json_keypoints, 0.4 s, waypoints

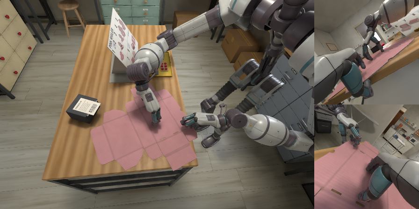R 677 -44 843, 0 0 -100, -1 100 0, 83, tips 21 6 153, 29 110 155, 6 109 154. L 534 95 823, 57 -22 -79, -73 29 -61, 27, tips 24 -25 134, 25 -90 136, 8 -54 93. Base. Camera 886 335 1574, -30 -48 -83, -89 45 6
{"right": {"points": [676.1, -44.5, 962.5, 676.9, -95.3, 842.3, 676.2, 7.4, 842.7], "thumb": [21.3, 6.2, 153.3], "index": [29.5, 109.9, 154.6], "middle": [5.8, 108.7, 154.1]}, "left": {"points": [465.7, 121.6, 917.7, 517.3, 101.9, 808.7, 551.5, 88.3, 837.3], "thumb": [23.9, -25.0, 133.8], "index": [24.8, -89.8, 135.5], "middle": [8.2, -54.3, 93.0]}, "base": [0.0, 0.0, 0.000]}

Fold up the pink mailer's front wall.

{"right": {"points": [677.4, -43.8, 955.4, 677.4, -96.1, 835.5, 677.0, 8.0, 835.3], "thumb": [22.2, 6.6, 153.5], "index": [29.5, 109.1, 154.6], "middle": [4.8, 114.1, 155.6]}, "left": {"points": [473.8, 115.5, 934.1, 524.4, 97.0, 824.5, 558.5, 84.5, 851.8], "thumb": [23.9, -25.9, 132.9], "index": [24.6, -89.4, 135.8], "middle": [8.2, -54.3, 93.4]}, "base": [0.1, -0.2, 0.000]}
